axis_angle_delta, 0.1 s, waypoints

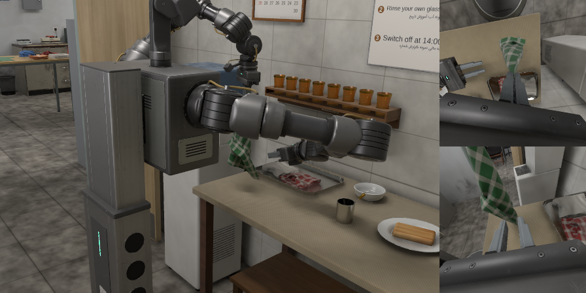R 475 -78 184, 1 94 -35, 100 -1 0, 20. L 450 52 356, 0 1 -100, 39 92 1, 2. Base. Camera -636 -1086 689, 61 73 -31, 77 -64 2

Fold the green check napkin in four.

right position: 0.0 0.3 -0.2
left position: -0.2 0.0 0.1; rotation: 0.00 0.00 -1.00 12.8; gripper: 0.1
base: 0.0 0.0 0.1
